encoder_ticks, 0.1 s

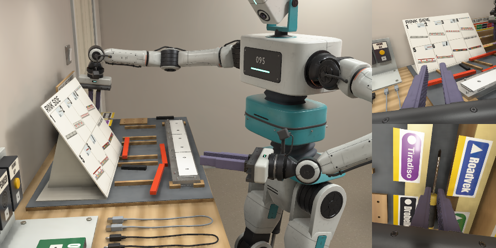R joints 79 51 -61 41 -115 92 -81, 566 -582 72, 8 -10 -99, 92 -37 12, 13. L joints 1 83 -38 119 -133 -28 14, 465 213 130, 70 -72 0, -72 -70 0, 24. Torso joints 400. Base. Camera 972 1128 531, -42 -86 -28, -90 44 -1
2949,2625,1349,2513,743,3092,1121,13,2063,2987,1619,3404,538,1730,2212,24,400,0,0,2048

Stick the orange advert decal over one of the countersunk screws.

2919,2669,1360,2621,755,3086,1180,13,2061,2989,1619,3406,541,1729,2209,24,400,0,0,2048
